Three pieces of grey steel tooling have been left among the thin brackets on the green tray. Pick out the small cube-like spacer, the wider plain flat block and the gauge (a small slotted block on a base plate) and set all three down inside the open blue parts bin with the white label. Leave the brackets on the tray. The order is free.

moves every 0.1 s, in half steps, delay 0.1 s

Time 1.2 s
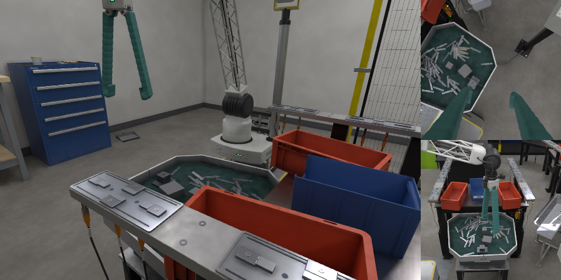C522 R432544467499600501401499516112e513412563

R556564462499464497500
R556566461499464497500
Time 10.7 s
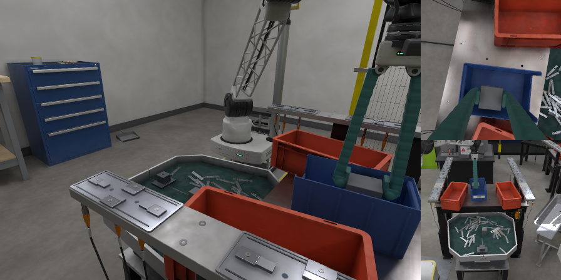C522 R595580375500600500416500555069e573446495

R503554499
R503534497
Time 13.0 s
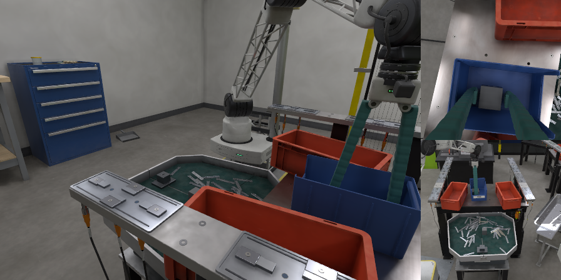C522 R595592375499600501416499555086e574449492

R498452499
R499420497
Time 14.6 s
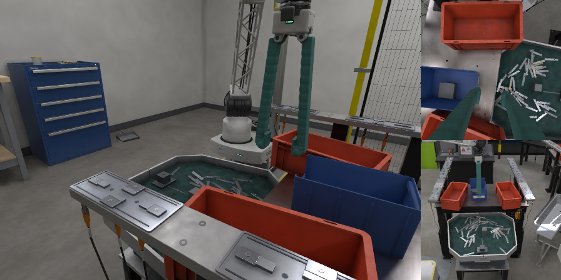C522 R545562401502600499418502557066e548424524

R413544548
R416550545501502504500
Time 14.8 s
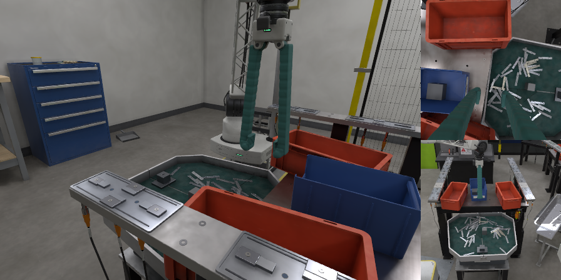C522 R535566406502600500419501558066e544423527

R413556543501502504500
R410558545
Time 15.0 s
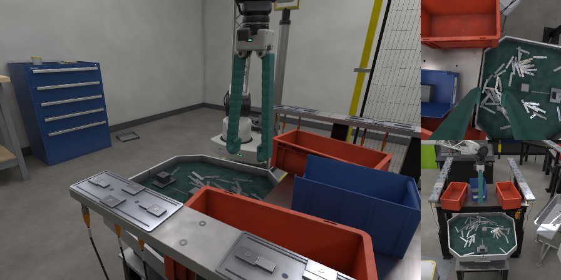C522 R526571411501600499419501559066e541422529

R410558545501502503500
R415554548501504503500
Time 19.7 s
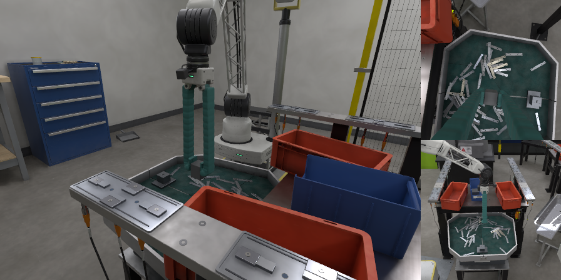C522 R497589425500600500421500561039e529422531

R565434447500498500500
R568430446
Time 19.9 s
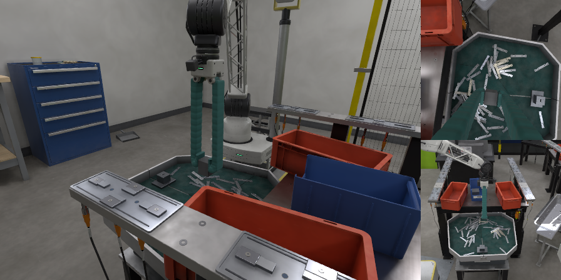C522 R504582420499600501420499561039e532422530

R571430444499498497500
R573434443499498497500
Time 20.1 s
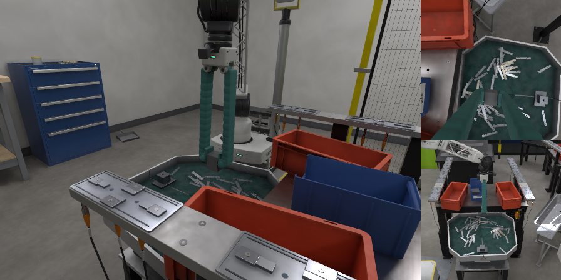C522 R512575414499600501420499560039e536422529

R575438444
R579442445499498497500
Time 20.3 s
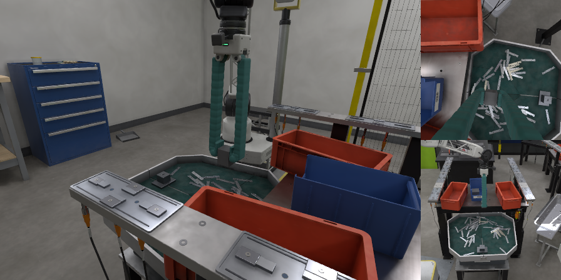C522 R519568409499600501420499560039e539423526

R581450444499496497500
R582456442
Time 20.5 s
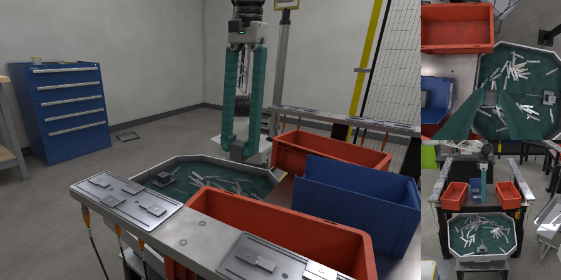C522 R528562403499600501419499558039e542424523

R586464437498498499500
R589472434
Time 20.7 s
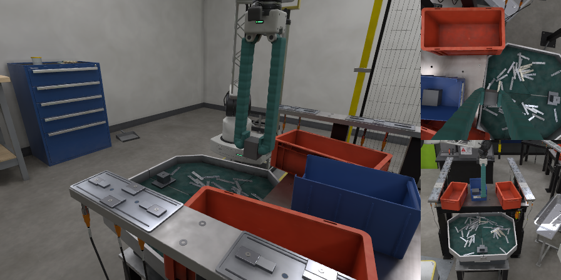C522 R537558397499600501418499558039e546427519

R592480431499498497500
R594484431499496497500
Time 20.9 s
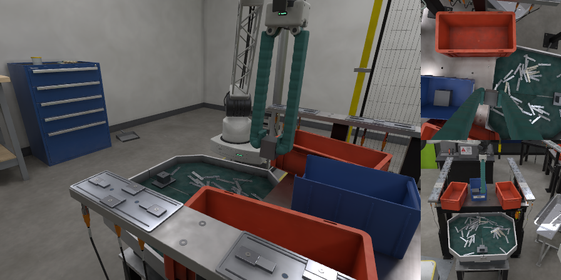C522 R547556390499600501418498557039e550430513

R597488428
R597492428
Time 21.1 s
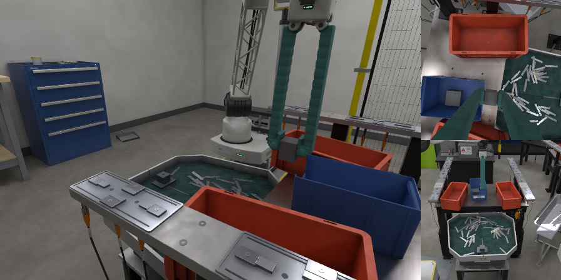C522 R557554383499600501417498556039e555435507

R593498429497498497500
R589502429
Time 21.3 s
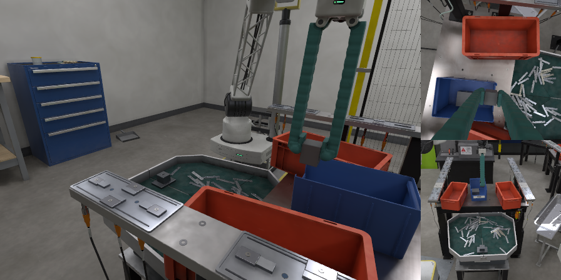C522 R567554376499600501417498556039e560440500

R587502433499498497500
R583502438
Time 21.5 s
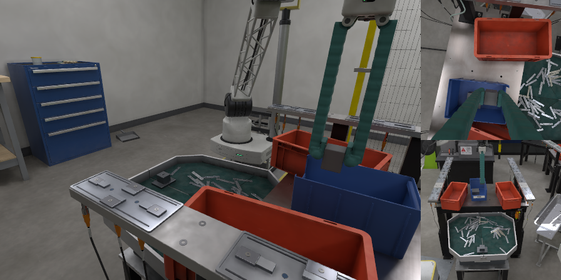C522 R576554369499600501417499555039e564446493

R565502453
R541502468
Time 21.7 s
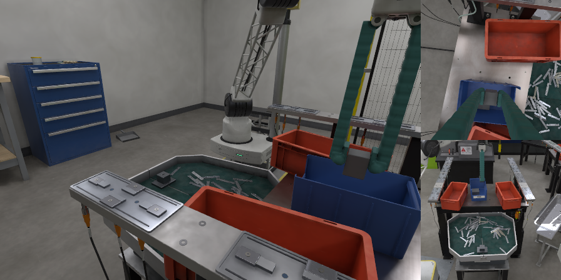C522 R584554364499600501417498555039e569452487

R519500483
R507500492
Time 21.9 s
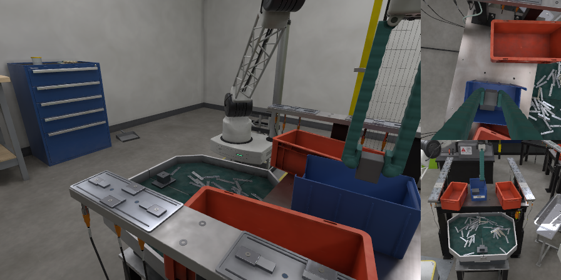C522 R586555362499600501417499555039e570454486

hold
hold
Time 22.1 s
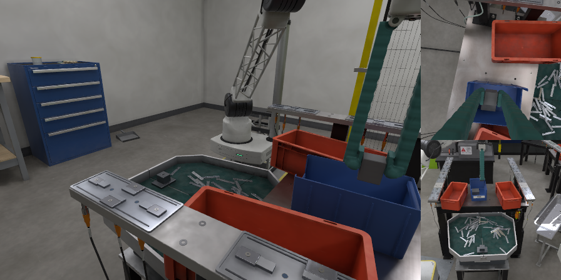C522 R586554362500600500417500555039e569454486

R504518499
R505544498
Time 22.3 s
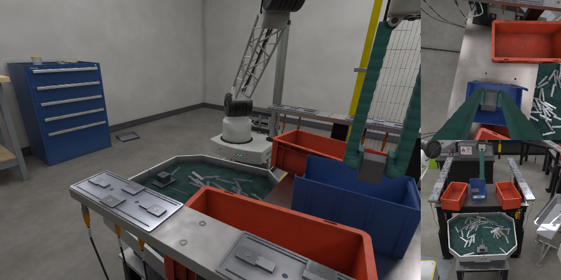C522 R586556362500600500417500555039e569454486

R504574495
R500594494500498500500
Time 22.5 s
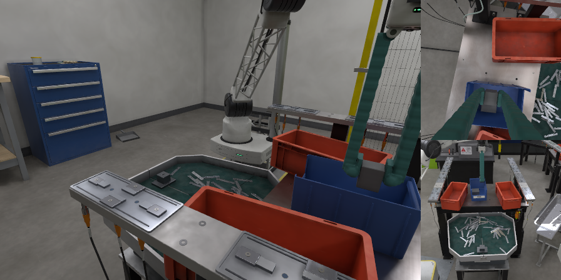C522 R587563361500600500417500555039e570454485

R502604494
R503600497
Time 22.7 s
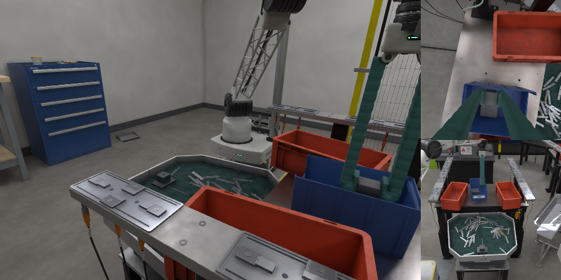C522 R587574361500600500416500555039e570456484

R504582499
R504562501
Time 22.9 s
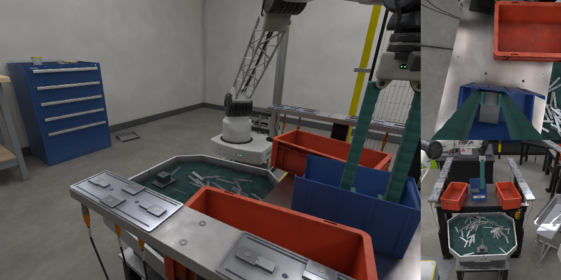C522 R587584360500600500416500554039e570457483

R502540501
R498524499
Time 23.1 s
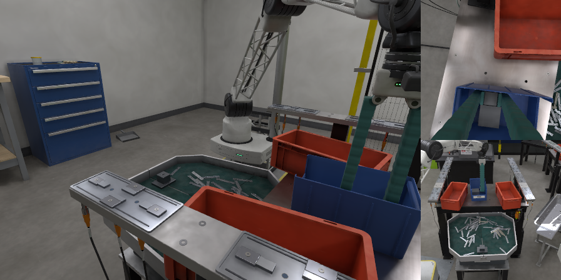C522 R587589361500600500416500554039e570458482

R498512499
hold
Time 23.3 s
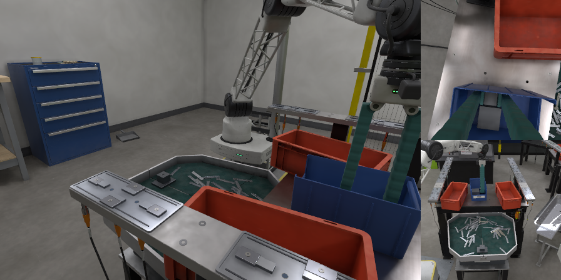C522 R587590361500600500416500555039e570458482

hold
R503506499500500500517
hold
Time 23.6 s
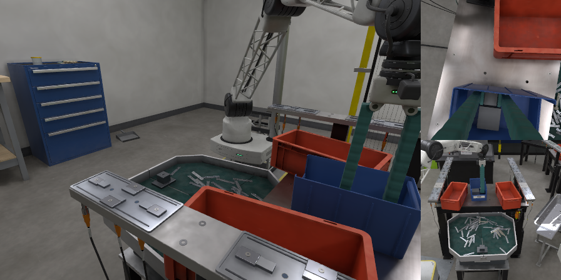C522 R587590361500600500416500554039e570458482

hold
hold
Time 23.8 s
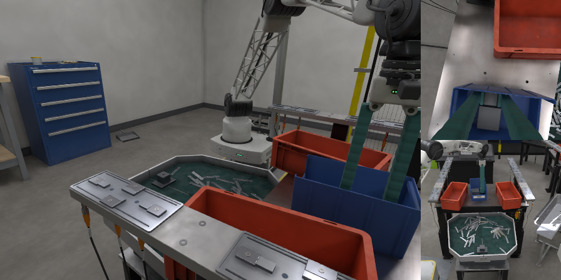C522 R587590361500600500416500554043e570458482

R501504498
R501502498
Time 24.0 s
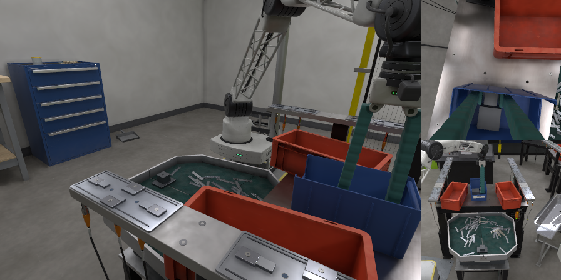C522 R587591361500600500416500554056e570458482

R501498498
R500482500
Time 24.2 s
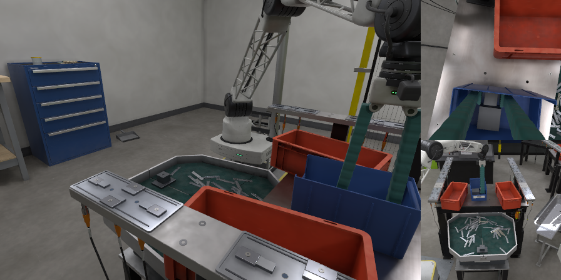C522 R587590361500600500416500554056e570458482

R500458500
R502428501
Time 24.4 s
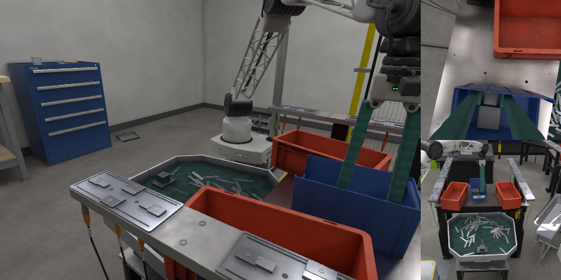C522 R587586361500600500416500554056e570457483

R502408501
R497394503
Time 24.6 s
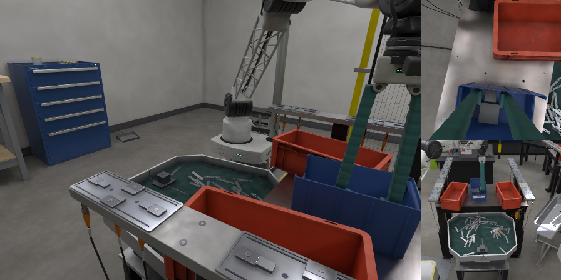C522 R587576361500600500416500554056e570455485

R486394510502500501510
R461414531502498501500
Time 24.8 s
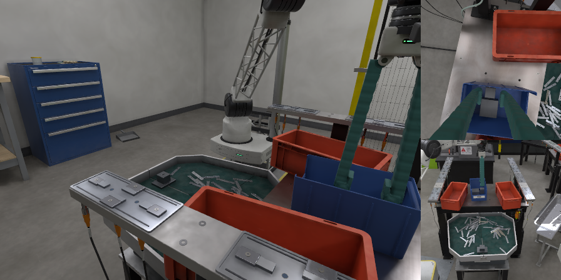C522 R585564362500600500416500555056e569452487

R436444554502494501500
R419470567500488500500
